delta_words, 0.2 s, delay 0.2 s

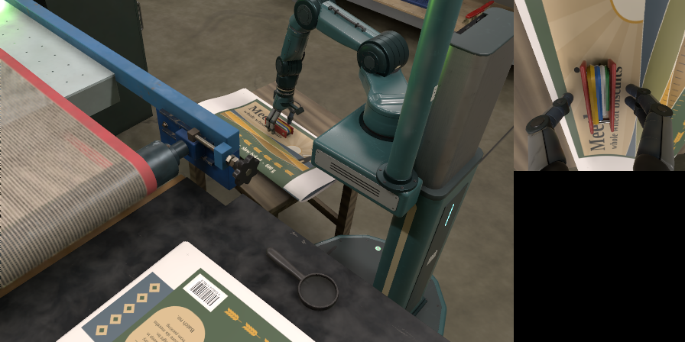R 89 1068 1349, -7 100 -6, -75 -9 -65, 69, tips 0 -42 122, 10 41 124, -10 42 123. Camera 1701, 1 69 72, 100 -1 0

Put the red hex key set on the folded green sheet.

R right 1 up 63 near 2 open 1t500500500i500500500m500500500
